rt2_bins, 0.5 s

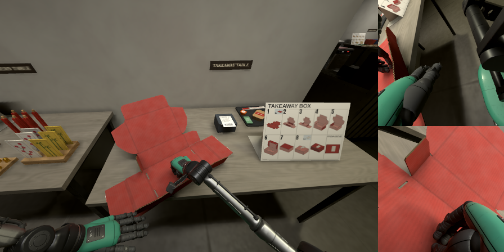R 461 14 799, 13 9 -99, 85 51 16, 4, tips 15 38 124, 21 57 125, 4 57 125, -13 58 121, -27 60 110. L 219 213 813, -4 9 -100, -36 93 9, 28, tips 56 -104 75, 27 -143 97, 4 -150 106, -18 -145 97, -39 -123 86. Base. Head -5 35. Camera 117 -8 1365, 77 -7 -63, -9 -100 1

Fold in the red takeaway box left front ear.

0 128 128 128 128 128 128 190 128 129 128 128 128 128 128 128 128 128 128 128 128 128 128 149 144 131 128 129 127 181 128 128 128 128 128 128 128 128 128 128 128 128 128 128 128 128 128 128 128 128
